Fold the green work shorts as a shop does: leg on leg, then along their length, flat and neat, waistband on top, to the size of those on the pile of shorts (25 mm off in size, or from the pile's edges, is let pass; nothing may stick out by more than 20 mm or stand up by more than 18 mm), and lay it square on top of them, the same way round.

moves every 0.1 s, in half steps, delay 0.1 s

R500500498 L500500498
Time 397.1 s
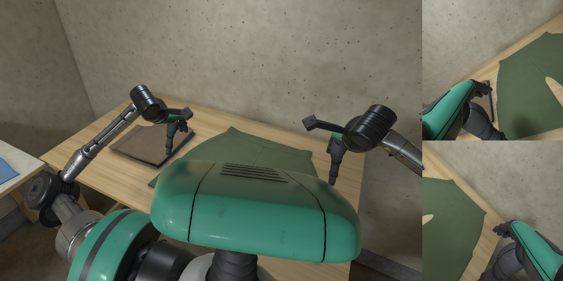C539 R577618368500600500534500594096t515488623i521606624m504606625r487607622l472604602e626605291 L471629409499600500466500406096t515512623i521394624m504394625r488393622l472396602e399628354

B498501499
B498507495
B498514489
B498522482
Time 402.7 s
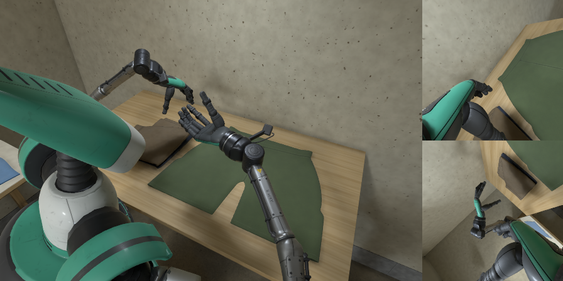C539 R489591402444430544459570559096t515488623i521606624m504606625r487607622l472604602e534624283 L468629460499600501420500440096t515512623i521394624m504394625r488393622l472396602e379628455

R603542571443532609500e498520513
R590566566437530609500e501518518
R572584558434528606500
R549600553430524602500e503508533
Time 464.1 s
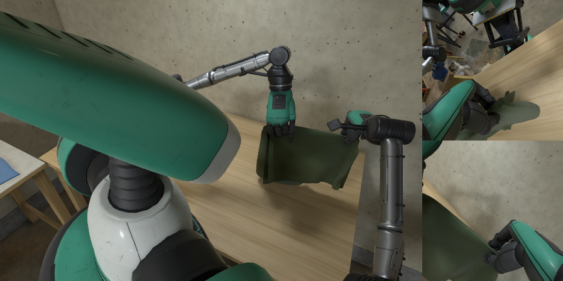C539 R598618395507594533519466592004t515532625i522551626m504551627r487548623l472549610e566621287 L548618405525593529519466592003t514466623i520446624m503449627r488452622l472414610e470596425

R523488505508480500500 L519486468499480499500
R523488505508480500500 L520486467499478499500
R523490505506480500500 L520488467497480500500
R524492504504480498500 L522490468497480500500
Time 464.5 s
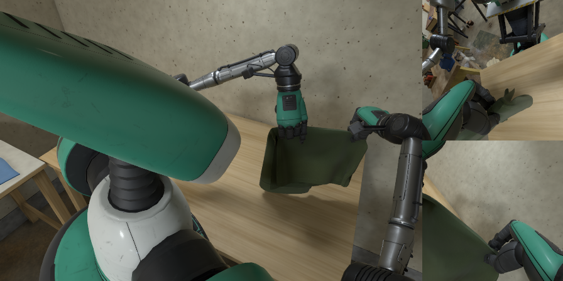C539 R603616397502592539505461592004t516532625i522551626m504551627r487548623l472549610e567617290 L552615398521593531505468594003t514466623i520446624m503449627r488452622l472414610e474595423

R521494504503480500500i497479490 L523494470497480500500
R521492504504480501500 L522494471497480500500e517490491
R518494504504482501500 L521496473497482497500
R517496502504484498500 L519496474497484497500
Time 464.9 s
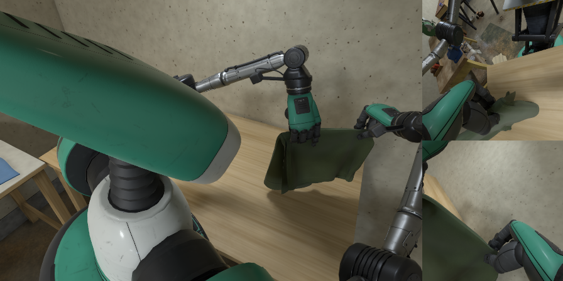C539 R608614398496591541491458591004t516532625i522552626m504551627r487548623l472549610e567610296 L557614392515594531491470595003t514466623i520446624m503449627r488452622l472414610e479594421

R517496502501484499500 L518496473496484499500
R514496503503486500500 L516496477496486499500
R507496501503492500500 L510498487499492499500
hold
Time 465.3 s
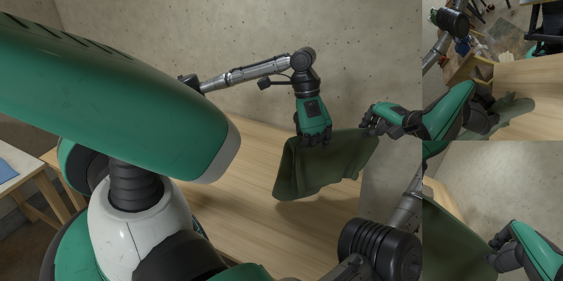C539 R611614399491590543481456588004t517532625i522552626m504551627r487548622l472549610e565601302 L561613387512595530480473594003t513466623i520446624m503449627r488452622l472414610e482594419

R499498499
hold
hold
hold
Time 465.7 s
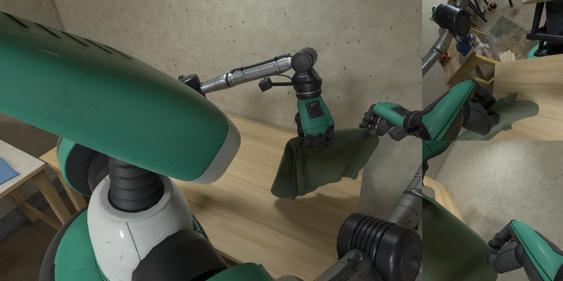C539 R611614399491590543480456588004t517532625i522552626m504551627r487548622l472549610e565601302 L561613387512594530479473594003t513466623i520446624m503449627r488452622l472414610e482594419

hold
L499498499
hold
hold
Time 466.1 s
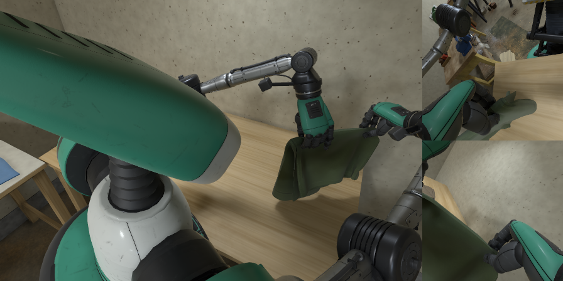C539 R611614399491590543480456588004t517532625i522552626m504551627r487548622l472549610e565601302 L561614387512594530479473594003t514466623i520446624m503449627r488452622l472414610e482594419

hold
hold
hold
hold
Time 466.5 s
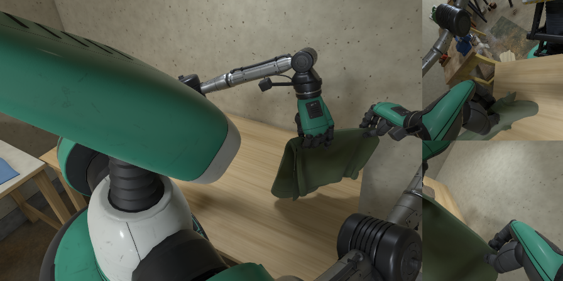C539 R611614399491590543480456588004t517532625i522552626m504551627r487548622l472549610e565601302 L561614387512594530479473594003t514466623i520446624m503449627r488452622l472414610e482594419

hold
hold
hold
hold
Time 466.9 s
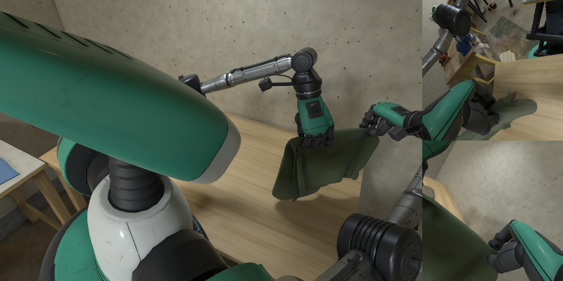C539 R611614399491590543480456588004t517532625i522552626m504551627r487548622l472549610e565601302 L561614387512594530479473594003t514466623i520446624m503449627r488452622l472414610e482594419

hold
hold
hold
hold
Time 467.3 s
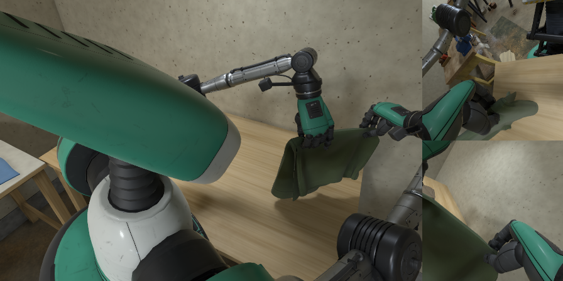C539 R611614399491590543480456588004t517532625i522552626m504551627r487548622l472549610e565601302 L561614387512594530479473594003t514466623i520446624m503449627r488452622l472414610e482594419

hold
hold
hold
hold
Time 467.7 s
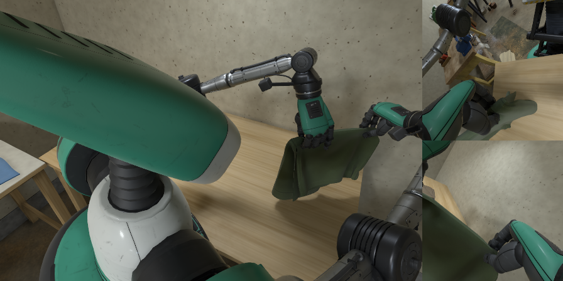C539 R611614399491590543480456588004t517532625i522552626m504551627r487548622l472549610e565601302 L561614387512594530479473594003t514466623i520446624m503449627r488452622l472414610e482594419

hold
B499503503
B497510511
B494519521
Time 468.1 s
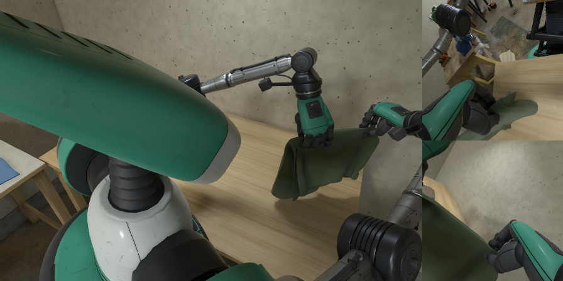C539 R611614399490590543480456587004t517532625i522552626m504551627r487548622l472549610e565601303 L561614387512594531479472594003t514466623i520446624m503449627r488452622l472414610e482594419

B490528531
B487536540
B485542547
B484545552
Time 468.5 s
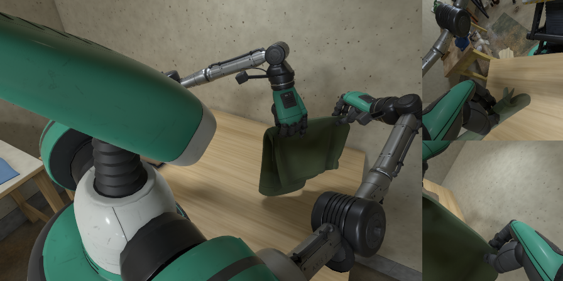C539 R594614418486590542472456585004t517532625i522552626m504551627r487548622l472549610e556601318 L545614402509594532471472592003t513466623i520446624m503449627r488452622l472414610e463594427

B482548555
B482549556
B482548555
B483545552
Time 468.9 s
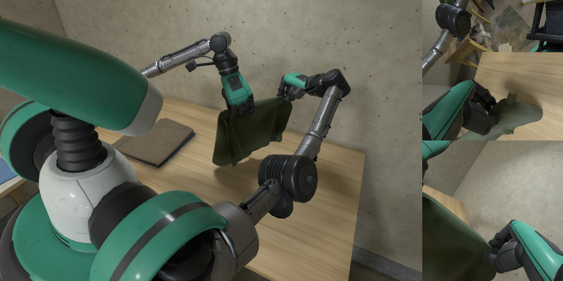C539 R562614446481590540461456581004t517532625i521552626m504550627r487548622l472549610e535601344 L516614423505594532458472587003t513466623i520446624m503449627r488452622l472414610e426594437

B485541546
B488534539
B491526530
B494518520
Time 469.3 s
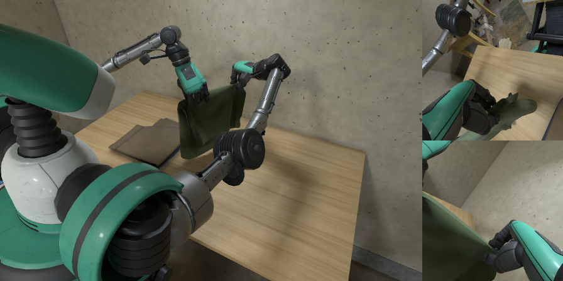C539 R520614472476590536448456574003t518532625i521552626m504550627r487547622l472549610e514600364 L478613442500595533445473579003t513466623i520446624m503449627r488452622l472414610e394594441

B497509510
B500508509
B503516517
B505529530
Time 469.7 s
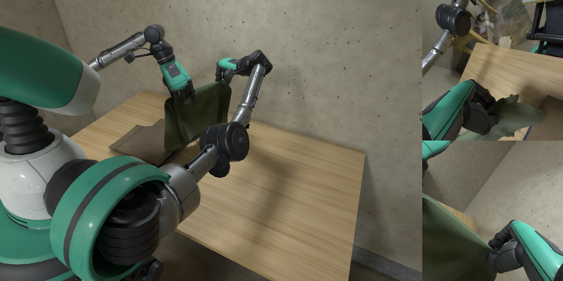C539 R509614477474590535445456571003t518532625i521552626m504550626r487547622l472549610e507601370 L468613445499594533442473576003t513466623i520446624m503449627r488452622l472414610e383594442

B506541543
B507551554
B507558562
B507561565
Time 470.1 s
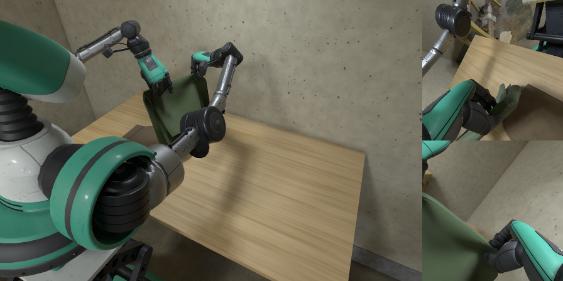C539 R485614494470590533439456566003t518532625i521552626m504550626r487547622l472549610e489601391 L448614458495594533435472571004t513466623i520446624m503449627r488452622l472414610e358594448

B507561565
B507558562
B506552556
B506543547
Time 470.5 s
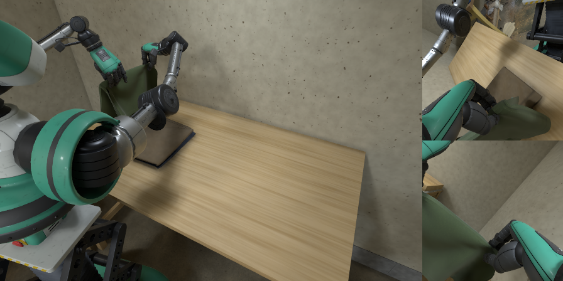C539 R425614523464590525426456551003t518532625i521552626m504550626r487547622l472549610e456600420 L396614480489595531421473555003t513466623i520446624m503449627r488452622l472414610e317594450

B505532534
B503519520
hold
hold
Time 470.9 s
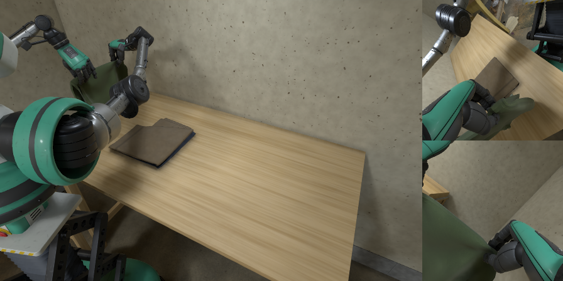C539 R393614532462590521421457543003t518533625i521552626m504550626r487547622l472549610e436600433 L369614487486595529416473547003t513466623i520446624m503449627r488452622l472414610e294594448

hold
hold
hold
hold
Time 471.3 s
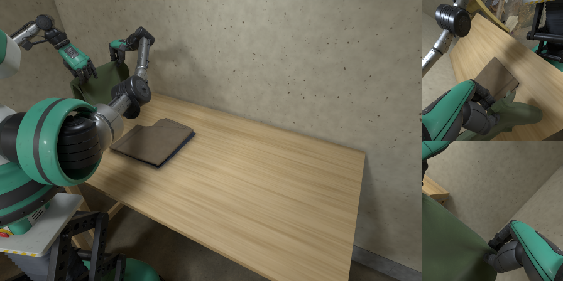C539 R395614531461590522421456543003t518532625i521552626m504550626r487547622l472549610e436601433 L371613486485594530416472547003t513466623i520446624m503449627r488452622l472414610e294594448

hold
hold
hold
hold
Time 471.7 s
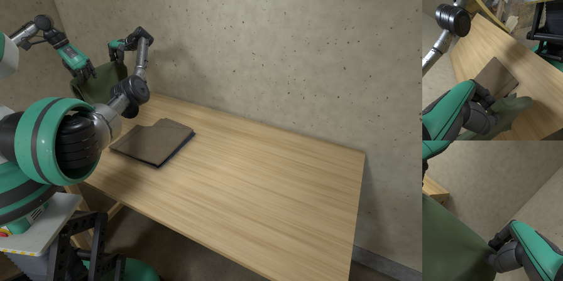C539 R394614532462590522421456543003t518532625i521552626m504550626r487547622l472549610e436601433 L370613486485594529416473547003t513466623i520446624m503449627r488452622l472414610e294594448

hold
hold
hold
hold
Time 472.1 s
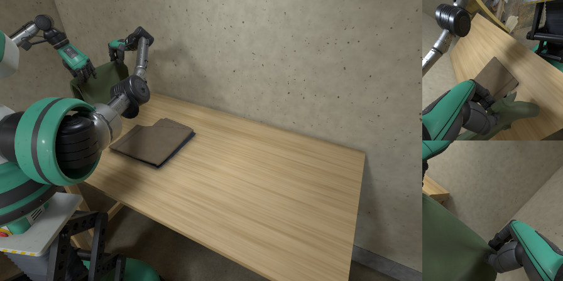C539 R394614532462590522421456543003t518532625i521552626m504550626r487547622l472549610e436601433 L370614486485594529416473547003t513466623i520446624m503449627r488452622l472414610e294594448

hold
hold
hold
hold
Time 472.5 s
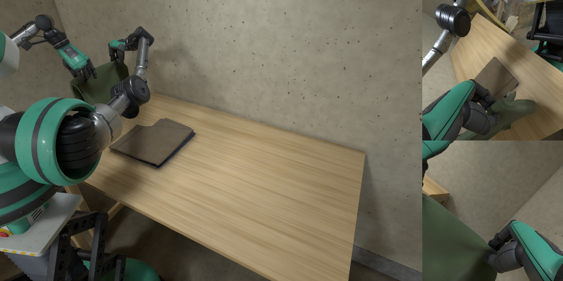C539 R394614532462590522421456543003t518532625i521552626m504550626r487547622l472549610e436601433 L370614486485594529416473547003t513466623i520446624m503449627r488452622l472414610e294594448

hold
hold
hold
hold
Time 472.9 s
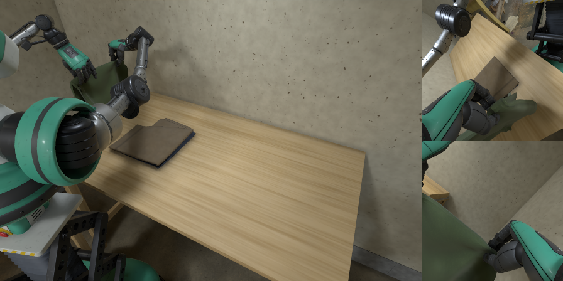C539 R394614532462590522421456543003t518532625i521552626m504550626r487547622l472549610e436601433 L370614486485594529416473547003t513466623i520446624m503449627r488452622l472414610e294594448

hold
hold
hold
hold
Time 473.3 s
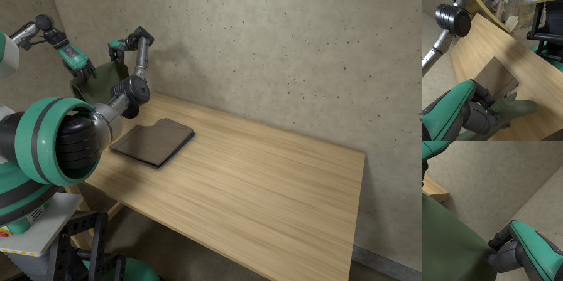C539 R394614532462590522421456543003t518532625i521552626m504550626r487547622l472549610e436601433 L370614486485594529416473547003t513466623i520446624m503449627r488452622l472414610e294594448

hold
hold
hold
hold
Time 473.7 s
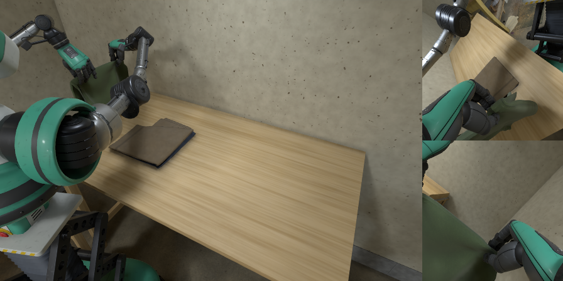C539 R394614532462590522421456543003t518532625i521552626m504550626r487547622l472549610e436601433 L370614486485594529416473547003t513466623i520446624m503449627r488452622l472414610e294594448

hold
hold
hold
hold
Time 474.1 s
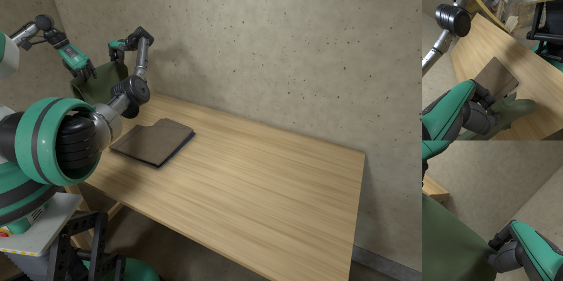C539 R394614532462590522421456543003t518532625i521552626m504550626r487547622l472549610e436601433 L370614486485594529416473547003t513466623i520446624m503449627r488452622l472414610e294594448

hold
hold
hold
hold
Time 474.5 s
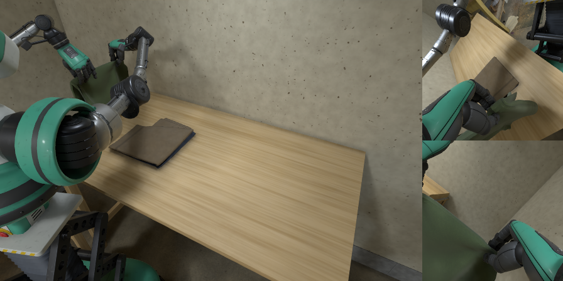C539 R394614532462590522421456543003t518532625i521552626m504550626r487547622l472549610e436601433 L370614486485594529416473547003t513466623i520446624m503449627r488452622l472414610e294594448

hold
hold
hold
hold
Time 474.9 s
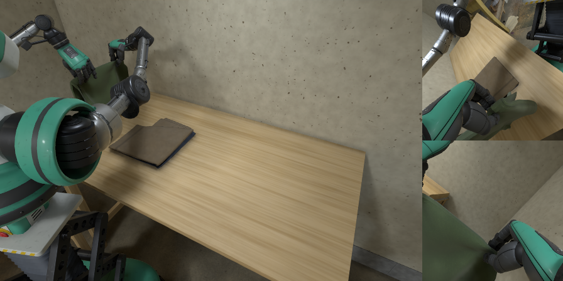C539 R394614532462590522421456543003t518532625i521552626m504550626r487547622l472549610e436601433 L370614486485594529416473547003t513466623i520446624m503449627r488452622l472414610e294594448

hold
hold
hold
hold
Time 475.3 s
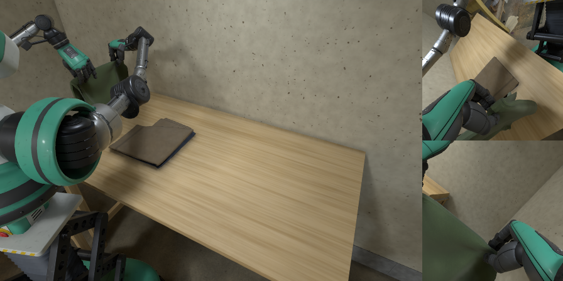C539 R394614532462590522421456543003t518532625i521552626m504550626r487547622l472549610e436601433 L370614486485594529416473547003t513466623i520446624m503449627r488452622l472414610e294594448

hold
hold
hold
hold
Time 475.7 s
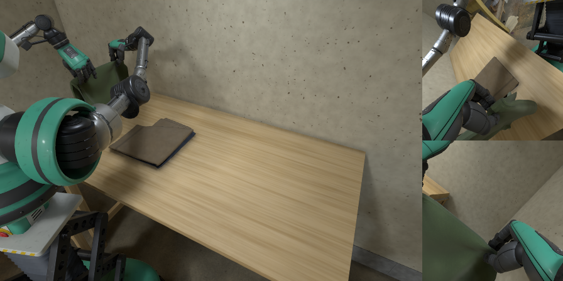C539 R394614532462590522421456543003t518532625i521552626m504550626r487547622l472549610e436601433 L370614486485594529416473547003t513466623i520446624m503449627r488452622l472414610e294594448

hold
hold
hold
hold
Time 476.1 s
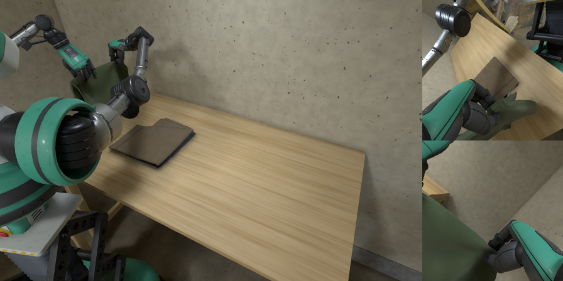C539 R394614532462590522421456543003t518532625i521552626m504550626r487547622l472549610e436601433 L370614486485594529416473547003t513466623i520446624m503449627r488452622l472414610e294594448

hold
hold
hold
hold
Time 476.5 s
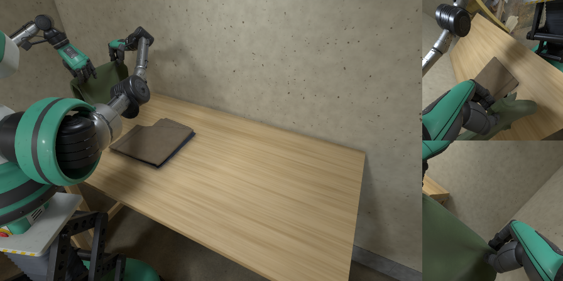C539 R394614532462590522421456543003t518532625i521552626m504550626r487547622l472549610e436601433 L370614486485594529416473547003t513466623i520446624m503449627r488452622l472414610e294594448

hold
hold
hold
R500504500 L500506498
R500512500 L500514498
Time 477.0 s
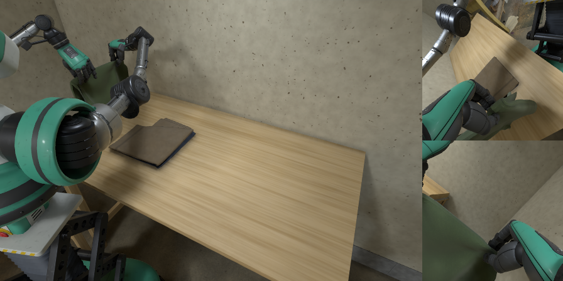C539 R394614532462590522421456543003t518532625i521552626m504550626r487547622l472549610e436601433 L370614486485594529416473547003t513466623i520446624m503449627r488452622l472414610e294594448

R500518500 L500520498502500500500
R500520500 L500520498
R500524500 L500524498
R500526498 L500526498500500502500
